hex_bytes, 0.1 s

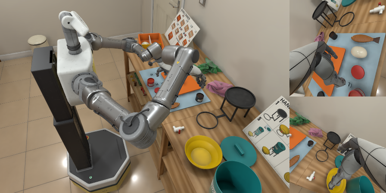R 214 678 729, 0 100 0, 96 0 28, 104, tips 9 -10 133, 25 112 135, 7 113 135, -11 113 131. L 136 936 1082, -13 98 17, -94 -18 29, 49, tips 11 -6 134, 16 -96 135, 7 -47 80, -11 -44 71. Base. Camera 1919, 0 72 69, 100 0 0

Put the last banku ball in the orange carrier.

8008008008008008000008008008008008008008008008008008008008FA7627D58167B689386B800800800800800800800800800800800800800800800
